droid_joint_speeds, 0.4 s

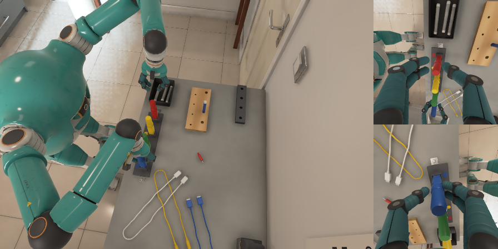R joints 125 75 -75 120 107 -91 -100, 441 -167 116, 0 0 -100, -99 12 0, 26, tips 0 -21 145, 12 20 146, -12 23 147. L joints 142 63 -83 104 -57 96 73, 438 101 198, -12 0 -99, 99 1 -12, 24, tips 0 21 146, 12 -20 146, -12 -21 146. Torso joints 331. Base. Camera 639 -433 948, -6 46 -89, 99 15 2

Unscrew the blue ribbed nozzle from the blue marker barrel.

[0.19, 0.02, -0.22, 0.01, 0.05, 0.08, 2.07, 0.76, 0.000, -0.010, 0.000, 0.000, 0.003, 0.000, 0.000, 0.000, 0.000, 0.01, 0.00, 0.00, 0.00, 0.00, 0.01, 0.00, 0.80, 0.000, 0.000, 0.000, 0.000, 0.000, 0.000, 0.000, 0.000, 0.000, -0.002, 0.000, 0.000, 0.000]
